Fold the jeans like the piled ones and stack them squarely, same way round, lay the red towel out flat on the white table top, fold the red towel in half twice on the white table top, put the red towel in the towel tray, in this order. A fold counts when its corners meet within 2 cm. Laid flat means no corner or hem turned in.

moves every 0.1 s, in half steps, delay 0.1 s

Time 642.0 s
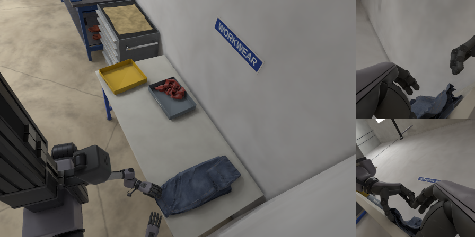C555 R521899323516546587509411546060t515509624i524584625m505584625r486584622l464585610e453850251 L525894355581547465457588519062t516493624i524416626m505416625r486416621l464415610e409852368

L507498504t500499500
L509500505
L511500505
L513498506
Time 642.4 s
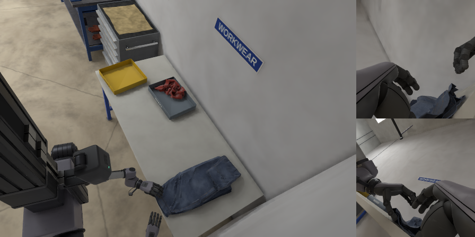C555 R521899323516546587509411546060t515509624i524584625m505584625r486584622l464585610e453850251 L527894356581547465457588519059t515491624i524416626m505416625r486416621l464415610e411852369

L511498505
L510500503t501500500
L511500504
L510500503
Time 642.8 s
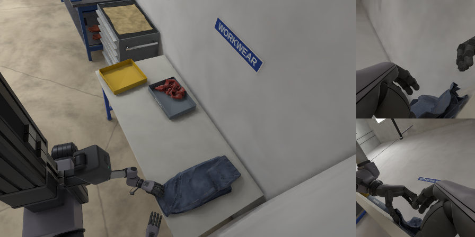C555 R521899323516546587509411546060t515509624i524584625m505584625r486584622l464585610e453850251 L530893357581547465457588519059t515491624i524416626m505416625r486416621l464415610e413852370

hold
L500500500t499500500
hold
hold
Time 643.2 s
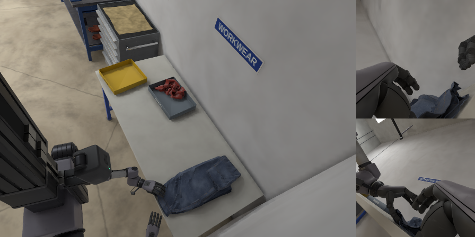C555 R521899323516546587509411546060t515509624i524584625m505584625r486584622l464585610e453850251 L531893357581547465457588519060t516491624i524416626m505416625r486416621l464415610e414852370

R500500500 L496490499
L490476497
L485466495
L485464495
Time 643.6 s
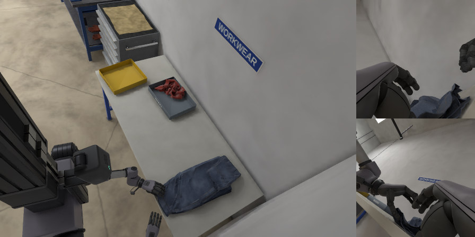C555 R521899323516546587509411546060t515509624i524584625m505584625r486584622l464585610e453850251 L530891357581547465457588519060t515491624i524416626m505416625r486416621l464415610e412852369

L490472497
L496486499
hold
hold
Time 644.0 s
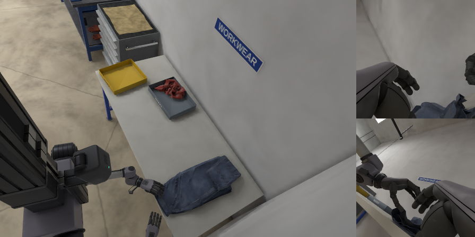C555 R521899323516546587509411546060t515509624i524584625m505584625r486584622l464585610e453850251 L528885356581547465457588519060t515491624i524416626m505416625r486416621l464415610e407852367

hold
L509500505505502510500t500498500i500502500m500502500r500502500l500502500
L519500512511504520500t500495500i500504500m500505500r500505500l501504500
L526496517511504524500i500505500m500505500
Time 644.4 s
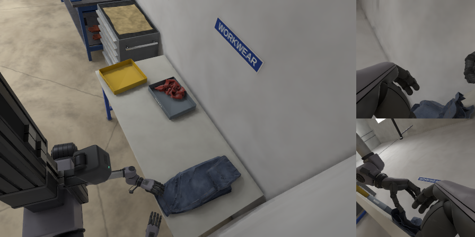C555 R521899323516546587509411546060t515509624i524584625m505584625r486584622l464585610e453850251 L529886357579552466453586522058t515490624i524417626m505417625r486417621l464417610e407852366

L526496517511502524500t500495500i500505500m500505500r500505500l501504500
L526496517513502525500t500496500i500505500m500505500r500505500l501504500
L524498516513502527500t500496500i500505500m500505500r500505500
L526498518513502527500t500496500i499505500m500505500r500505500l501503500
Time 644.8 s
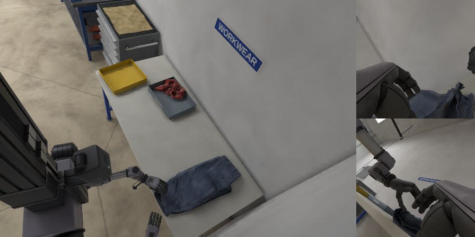C555 R521899323516546587509411546060t515509624i524584625m505584625r486584622l464585610e453850251 L534886361567567469440574530045t515484624i523423626m505424625r487423621l465422610e412852363

L524498518513502525500t500496500i499506500m500505500r500505500l501503500
L524498516513504525500t500496500i499506500m500505500r500505500l501503500
L526500517513504527500t500496500i499506500m500505500r500504500l501503500
L526498517513502527500t500496500i499506500m500505500r500504500l501504500
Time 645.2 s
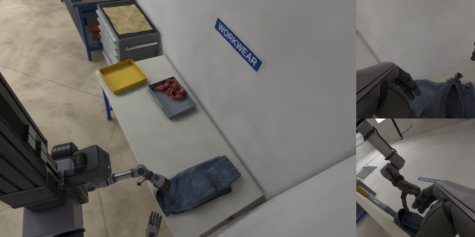C555 R521899323516546587509411546060t515509624i524584625m505584625r486584622l464585610e453850251 L538886364553581474428559538034t515480624i522431626m505430625r487430621l466426610e421850361

L526498517513502525500t499495500i499506500m500505500r500504500l501504500
L523500513514502523500t499495500i499506500m500505500r500504500l501504500
L521506513511502520500t500495500i499506500m500505500r500504500l501504500
L516516509507502513500t500495500i499506500m500505500r500504500l501505500
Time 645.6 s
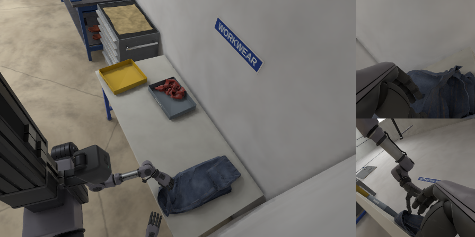C555 R521899323516546587509411546060t515509624i524584625m505584625r486584622l464585610e453850251 L543886368537591481420542543022t515474625i522438626m505436625r488435621l467430610e431848361

L508526507t500495500m500505500r500504500l501506500
L503532503t500495500m500505500r500504500l501506500
L504530501t500495500m500504500r500504500l501506500
L504520501t500495500r500504500l501506500
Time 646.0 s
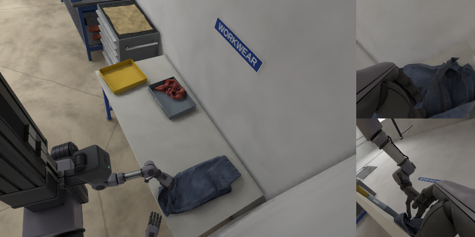C555 R521899323516546587509411546060t515509624i524584625m505584625r486584622l464585610e453850251 L545892369533593482419538545010t515468625i521443626m505442626r488440621l469438610e436846362

Lt500499500i500502500r500504500
Lt501488496i499509497m500504498r501506500l501506500
Lt502478491i499515495m500507497r501509500l502508500
Lt501481493i499511496
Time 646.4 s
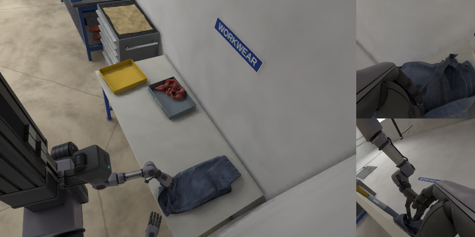C555 R521899323516546587509411546060t515509624i524584625m505584625r486584622l464585610e453850251 L545894369533593482419538545000t516460623i521448624m505446624r489446622l470444610e436846363

L500502500t501490496i499507497m500502499
L500508500t501495498i499506497m500501500r500502500l500502499
L500512500t501498499i500505498l500502499
L500512500t501500500i500504499m500500501r500501500
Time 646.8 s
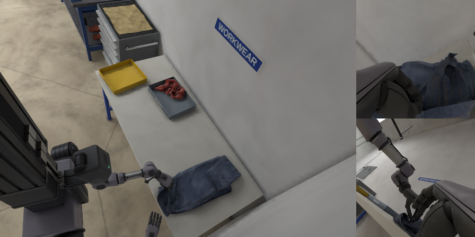C555 R521899323516546587509411546060t515509624i524584625m505584625r486584622l464585610e453850251 L545895369533593482419538545000t515457622i521448625m505449624r489452622l471450609e436846363

L500510500t500501501i500502500m500499501
L500510500t500502501
L500512500
L500512500t500501501r500501500
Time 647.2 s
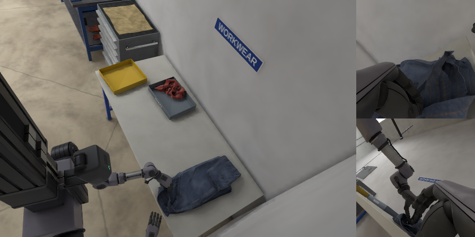C555 R521899323516546587509411546060t515509624i524584625m505584625r486584622l464585610e453850251 L545897369533593482419538545000t515460623i521449625m505448625r489453622l472451609e437846364

L500510500t500501501i500501500
L500510500
L498512499
L498512499
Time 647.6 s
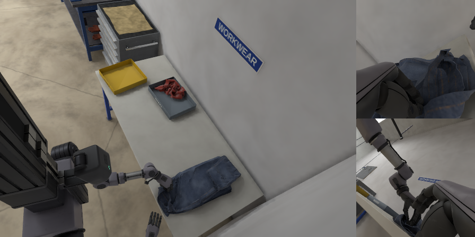C555 R521899323516546587509411546060t515509624i524584625m505584625r486584622l464585610e453850251 L545899369534593482419538545000t515461624i521449625m505448625r489453622l472451609e437846364

L498512499m500501501
L500512500
L500500500
Li500502500
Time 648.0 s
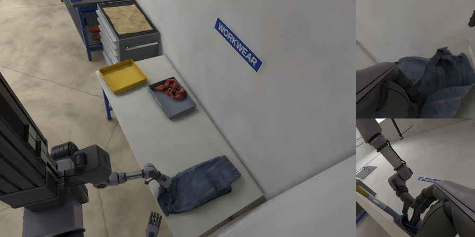C555 R521899323516546587509411546060t515509624i524584625m505584625r486584622l464585610e453850251 L545901369534593482419538545000t515459623i521448626m505449626r489453622l472451609e437846365

hold
Li500503499
Lt500501500m500501499
hold
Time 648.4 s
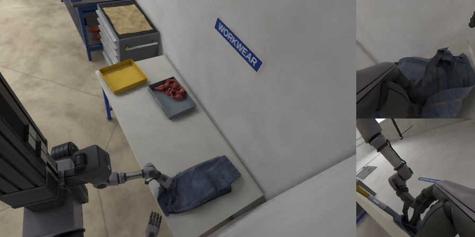C555 R521899323516546587509411546060t515509624i524584625m505584625r486584622l464585610e453850251 L545900369534593482419538545000t515460624i521449626m505449626r489453622l472451609e437846364

Lt501500500
L498494499t501490497i499507498m500503499
L497484501t503479491i499514494m500506497
L498476499t505468483i498520490m500509495
L500474500t505469483i498521490m500509495
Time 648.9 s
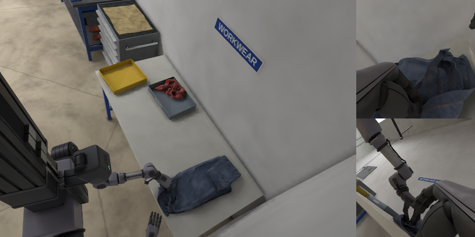C555 R521899323516546587509411546060t515509624i524584625m505584625r486584622l464585610e453850251 L545899369533593482419538545000t514457623i521450626m505450625r489453622l472451609e437846364

L500474500499500502500
L500474500
L500474500
L500474500
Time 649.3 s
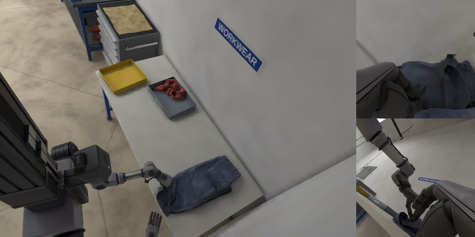C555 R521899323516546587509411546060t515509624i524584625m505584625r486584622l464585610e453850251 L545893369533593482419537545000t513455622i521450625m505450625r489453622l472451609e436846363

L498484499
hold
L500500500
Li498519490r500496500l499498500
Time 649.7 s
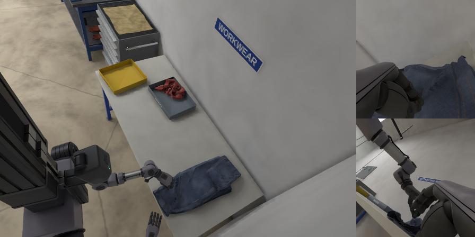C555 R521899323516546587509411546060t515509624i524584625m505584625r486584622l464585610e453850251 L545890369533593482419537545000t513455622i521450625m505450625r489453622l472451609e436846362

Ll499497500
hold
hold
Li498519490
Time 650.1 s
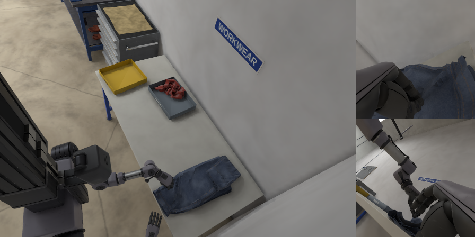C555 R521899323516546587509411546060t515509624i524584625m505584625r486584622l464585610e453850251 L545890369533593482419537545000t513454622i521450625m505450625r489450622l471448609e436846362

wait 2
L498506499
L498516499
L498522499
L498522499
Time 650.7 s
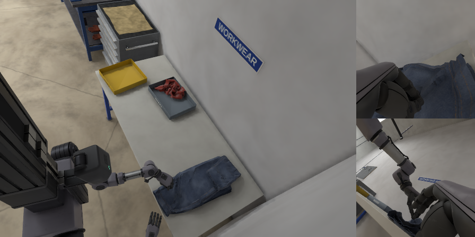C555 R521899323516546587509411546060t515509624i524584625m505584625r486584622l464585610e453850251 L544892369533593482419537545000t513454622i521450625m505450625r489450622l471448609e436846362

L498522499
L496524499
L498518499
L500508500502498501500
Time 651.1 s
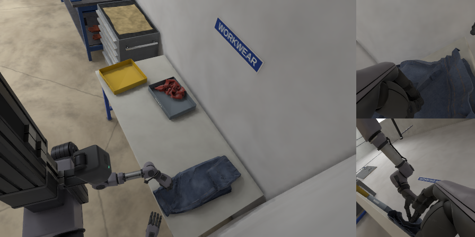C555 R521899323516546587509411546060t515509624i524584625m505584625r486584622l464585610e453850251 L544897369533593482419537545000t513454622i521450625m505450625r489450622l471448609e436846363

L500500500
L498500499500500500500
L500500500
hold
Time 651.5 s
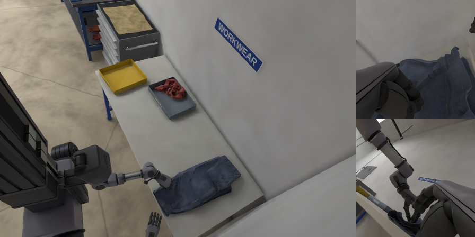C555 R521899323516546587509411546060t515509624i524584625m505584625r486584622l464585610e453850251 L544897369533593483418537545000t513454622i521450625m505450625r489450622l471448609e436846363

hold
hold
hold
L500504500
L500508500
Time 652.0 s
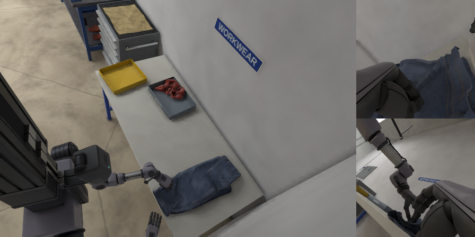C555 R521899323516546587509411546060t515509624i524584625m505584625r486584622l464585610e453850251 L544897369533593483419537545000t513454622i521450625m505450625r489450622l471448609e436846363

L498512499
L498512499
L500512500
L502510501
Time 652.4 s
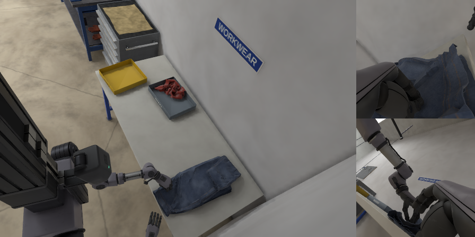C555 R521899323516546587509411546060t515509624i524584625m505584625r486584622l464585610e453850251 L544900369533593483419537545000t513454622i521450625m505450625r489450622l471448609e436846363

L500510500i498521490r500504500l501503500
L500510500
L500510500
L499512502
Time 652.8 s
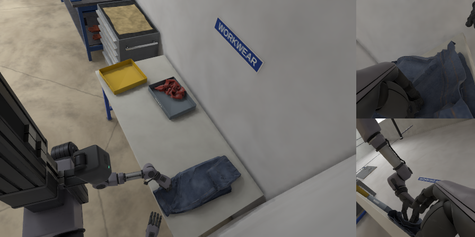C555 R521899323516546587509411546060t515509624i524584625m505584625r486584622l464585610e453850251 L544901369533593483419537545000t513454622i521450625m505450625r489453622l471451609e436846364

L497514501
L498500499
hold
hold
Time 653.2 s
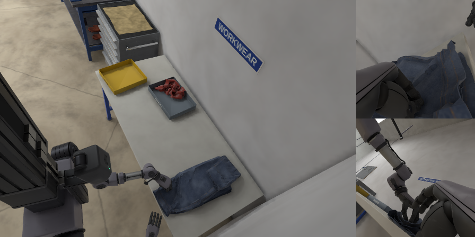C555 R521899323516546587509411546060t515509624i524584625m505584625r486584622l464585610e453850251 L544901369533593483419537545000t513454622i521450625m505450625r489453622l472451609e436846364

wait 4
L498504499
hold
L496506499
L494506498
L490508497
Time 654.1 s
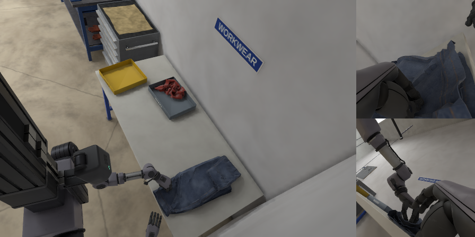C555 R521899323516546587509411546060t515509624i524584625m505584625r486584622l464585610e453850251 L544902369533593483419537545000t513454622i521450625m505450625r489453622l472451609e436846364

L487508496
L483508495
L481508494
L479508493
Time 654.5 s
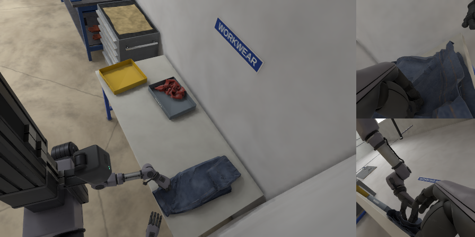C555 R521899323516546587509411546060t515509624i524584625m505584625r486584622l464585610e453850251 L542902368533593483419537545000t513454622i521450626m505450625r489453622l472451609e434847363

L478510495
L478510495
L478510495
L477510493
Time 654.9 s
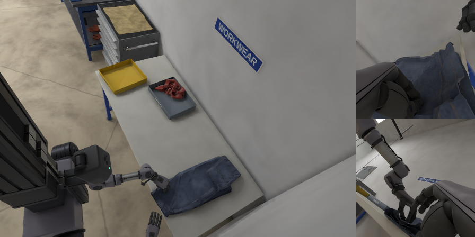C555 R521899323516546587509411546060t515509624i524584625m505584625r486584622l464585610e453850251 L539902368534593483419538545000t513453622i521450626m505450625r489453622l472451609e431848362

L477510493
L475510492
L475510492
L475510492
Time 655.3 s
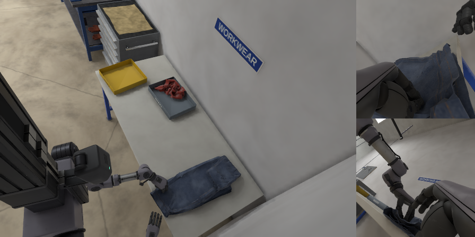C555 R521899323516546587509411546060t515509624i524584625m505584625r486584622l464585610e453850251 L536902367534593483419538545000t513453622i521450626m505449625r489452622l472451609e427849361

L477510493
L477510493
L476510490
L474512490
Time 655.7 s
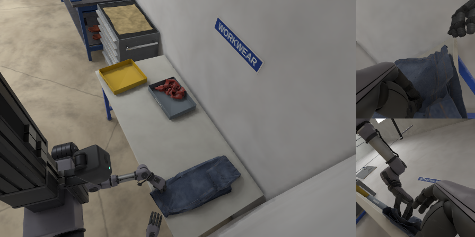C555 R521899323516546587509411546060t515509624i524584625m505584625r486584622l464585610e453850251 L534902367534593483419538545000t513453622i521450626m505449625r489453622l472451609e425849360

L476512490
L479510493
hold
hold
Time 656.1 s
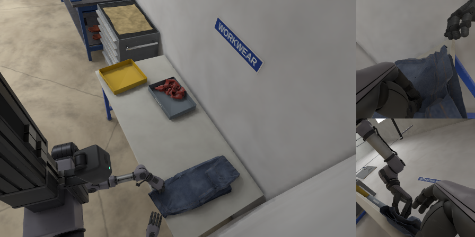C555 R521899323516546587509411546060t515509624i524584625m505584625r486584622l464585610e453850251 L531902366534593483419538545000t513453621i521450626m505449625r489453622l472451609e423850359

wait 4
L485512495
L479510493
L475510492
L473512492
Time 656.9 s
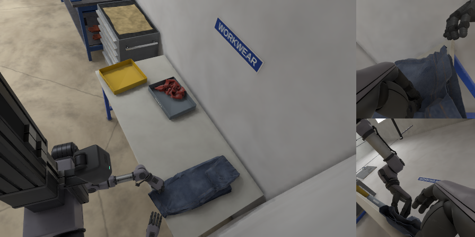C555 R521899323516546587509411546060t515509624i524584625m505584625r486584622l464585610e453850251 L530902366534593483419538545000t513453621i521450626m505449625r489453622l472451609e422850358

L475512494499502504500
L475510494
L473512494
L473512492
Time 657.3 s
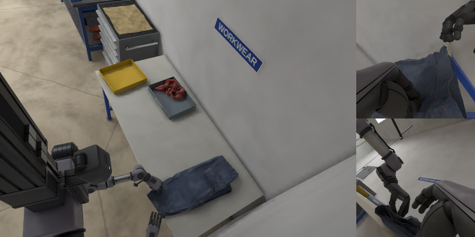C555 R521899323516546587509411546060t515509624i524584625m505584625r486584622l464585610e453850251 L527902365533593483419538545000t513453621i521450626m505448625r489453622l472451609e418851357

L473510492
L473510492
L475512494
L476512495
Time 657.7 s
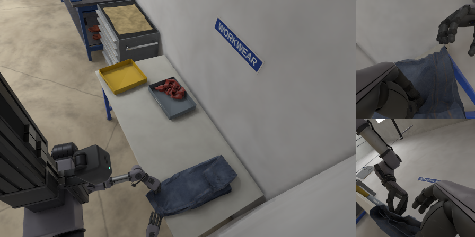C555 R521899323516546587509411546060t515509624i524584625m505584625r486584622l464585610e453850251 L524902365533593483419538545000t513453621i521450626m505448625r489453622l472451609e416851356

L481510494
hold
hold
hold
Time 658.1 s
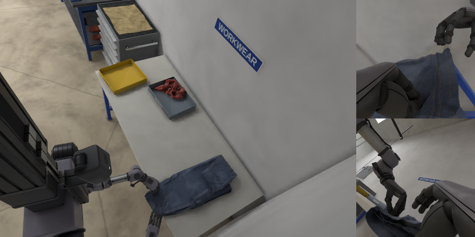C555 R521899323516546587509411546060t515509624i524584625m505584625r486584622l464585610e453850251 L522902364533593483419538545000t513453621i521450626m505448625r489453622l472451609e414851356

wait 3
L487498496
L484484497499502504500
L488472498
L496466501499500502500
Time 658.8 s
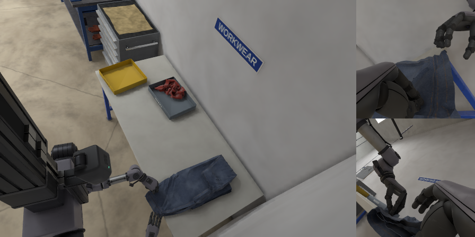C555 R520899323516546587509411546060t515509624i524584625m505584625r486584622l464585610e453850251 L520900364532593482419536546000t513453622i521450626m505449625r489453622l472451609e413851355

L497466501
L495470503
L497482501
Li498519490r500496500l499498500
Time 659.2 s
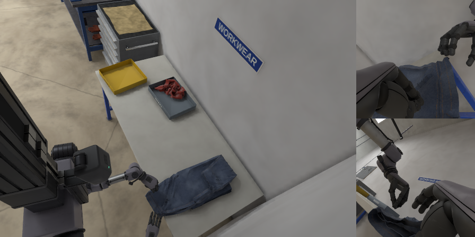C555 R521899323516546587509411546060t515509624i524584625m505584625r486584622l464585610e453850251 L519893364531593482419536545000t513453622i521450626m505449625r489453622l472451609e412851354

Ll499497500
L500500500
hold
R498500499t500499500i500502500m500502500r500502500l500501500 L490500497497500497500t506477488i499516492m500507496r500497501l499497501
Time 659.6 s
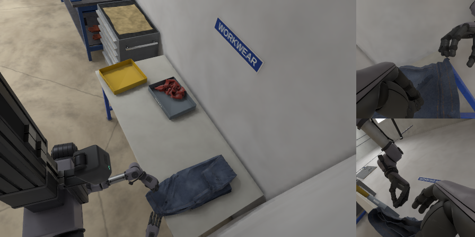C555 R521899323516546587509411546060t515509624i524584625m505584625r486584622l464585610e453850251 L519893364531593482419536545000t513453621i521450625m505449625r489450622l471449609e412851354

R497502497t500495500i501505500m500505500r500505500l499504499 L469500490493498487500t503501501i501494501m500488502r499484503l496483503
R492502493t500492500i501508500m500509500r499509500l499505499 L448500486488496477500t501535506i503469504m500466503r497463503l493466501
R488504490t500489500i501510500m500510500r499510500l499507498 L436498484487496473500t499550504i504455501m500455501r496454499l492463497
R490504491t500489500i501511500m500511500r499510500l498509497 L436496484487496473500t501546501r497467497
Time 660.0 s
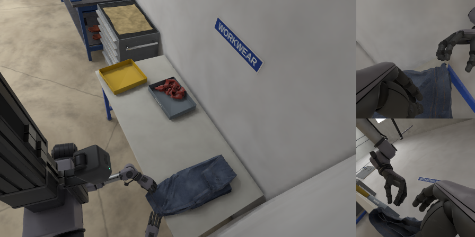C555 R520899322516546587509411546073t515503624i524591625m505591625r485591622l463590609e452850250 L512892362542588478422547542026t514470627i522430629m505427628r487423626l466422612e404851354

R494502494t500490500i501506501m500509500r499509500l498508496 L442496484487496473500t501528496i502477496m500483497l498488496
R494500494i500505500 L443496482486496472500m500491498r499495498l498493497
R492502493 L440498483486498472500t500505499l499494497
R492504493i500502500 L443502482486498472500l499496498
